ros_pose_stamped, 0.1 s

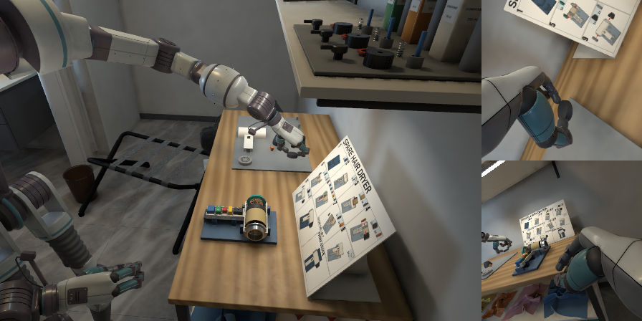R 384 3 67, 8 86 -50, 97 5 25, 6, tips 22 45 153, 30 71 155, 6 71 154. L 638 700 81, 11 39 -91, -99 14 -6, 21, tips 24 -28 133, 25 -85 135, 9 -54 86. Base. Camera 817 -338 728, -31 77 -56, 92 38 2
right_pose: {position: {x: 0.3836, y: 0.0034, z: 0.0670}, orientation: {x: -0.548, y: -0.669, z: -0.415, w: 0.281}}
right_gripper: {position: 0.0060}
right_thumb: {thumb_x: 0.0216, thumb_y: 0.0447, thumb_z: 0.1532}
right_index: {index_x: 0.0298, index_y: 0.0712, index_z: 0.1547}
right_middle: {middle_x: 0.0058, middle_y: 0.0710, middle_z: 0.1543}
left_pose: {position: {x: 0.6381, y: 0.6999, z: 0.0813}, orientation: {x: -0.647, y: 0.734, z: 0.114, w: 0.176}}
left_gripper: {position: 0.0209}
left_thumb: {thumb_x: 0.0240, thumb_y: -0.0281, thumb_z: 0.1334}
left_index: {index_x: 0.0253, index_y: -0.0847, index_z: 0.1353}
left_middle: {middle_x: 0.0087, middle_y: -0.0541, middle_z: 0.0862}
base: {forward: 0.0000, left: 0.0000, turn_left: 0.000}

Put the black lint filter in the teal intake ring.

right_pose: {position: {x: 0.3834, y: 0.0035, z: 0.0669}, orientation: {x: -0.548, y: -0.670, z: -0.415, w: 0.281}}
right_gripper: {position: 0.0063}
right_thumb: {thumb_x: 0.0217, thumb_y: 0.0452, thumb_z: 0.1526}
right_index: {index_x: 0.0298, index_y: 0.0715, index_z: 0.1548}
right_middle: {middle_x: 0.0058, middle_y: 0.0713, middle_z: 0.1546}
left_pose: {position: {x: 0.6275, y: 0.6778, z: 0.0855}, orientation: {x: -0.673, y: 0.728, z: 0.057, w: 0.118}}
left_gripper: {position: 0.0186}
left_thumb: {thumb_x: 0.0238, thumb_y: -0.0291, thumb_z: 0.1327}
left_index: {index_x: 0.0253, index_y: -0.0826, index_z: 0.1345}
left_middle: {middle_x: 0.0087, middle_y: -0.0541, middle_z: 0.0860}
